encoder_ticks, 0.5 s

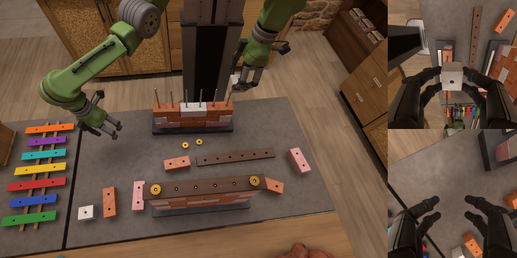R joints 40 -19 67 41 45 -118 -71, 385 -419 109, -2 15 -99, 32 94 13, 48, tips 18 -32 147, 18 32 146, -18 33 147, -18 -32 147. L joints -26 -53 90 86 76 -157 -81, 333 34 309, 3 -17 -99, 100 1 3, 33, tips 19 24 146, 18 -25 147, -18 -25 147, -18 24 146. Torso joints 833. Base. Camera 752 -137 782, -48 5 -88, 5 100 2
2500,1837,2815,2512,2565,706,1242,48,18,-32,147,18,32,146,-18,33,147,-18,-32,147,1748,1447,3067,3022,2917,263,1127,33,19,24,146,18,-25,147,-18,-25,147,-18,24,146,833,0,0,2048

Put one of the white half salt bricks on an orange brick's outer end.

2500,1836,2814,2514,2564,709,1241,48,18,-32,147,18,32,146,-18,33,147,-18,-32,147,1707,1436,3072,3014,2935,243,1175,18,19,-3,134,18,13,128,-18,12,129,-18,-12,129,833,0,0,2048
